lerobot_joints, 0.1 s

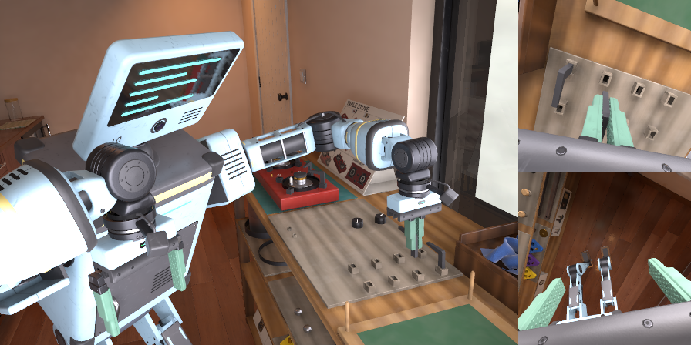R joints 139 45 -79 125 -61 102 -96, 352 -175 1110, 0 0 -100, 0 -100 0, 110. L joints -44 122 73 88 100 -85 -3, 555 390 992, 6 -4 -100, -52 -86 0, 8. Torso joints 406. Base. Camera 818 -445 1479, -61 72 -33, 78 62 -8
{"right_j1.pos": 139.0, "right_j2.pos": 45.4, "right_j3.pos": -78.8, "right_j4.pos": 125.2, "right_j5.pos": -61.1, "right_j6.pos": 102.1, "right_j7.pos": -95.6, "right_grip.pos": 100, "left_j1.pos": -43.9, "left_j2.pos": 122.4, "left_j3.pos": 72.7, "left_j4.pos": 87.7, "left_j5.pos": 100.3, "left_j6.pos": -85.4, "left_j7.pos": -2.7, "left_grip.pos": 7, "t1.pos": 405.7, "forward.pos": 0.0, "left.pos": 0.0, "turn_left.pos": 0.0}

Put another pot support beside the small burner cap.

{"right_j1.pos": 139.0, "right_j2.pos": 45.4, "right_j3.pos": -78.8, "right_j4.pos": 125.2, "right_j5.pos": -61.1, "right_j6.pos": 102.1, "right_j7.pos": -95.6, "right_grip.pos": 100, "left_j1.pos": -39.4, "left_j2.pos": 120.1, "left_j3.pos": 72.2, "left_j4.pos": 90.3, "left_j5.pos": 101.1, "left_j6.pos": -89.5, "left_j7.pos": 7.2, "left_grip.pos": 0, "t1.pos": 405.8, "forward.pos": 0.0, "left.pos": 0.0, "turn_left.pos": 0.0}
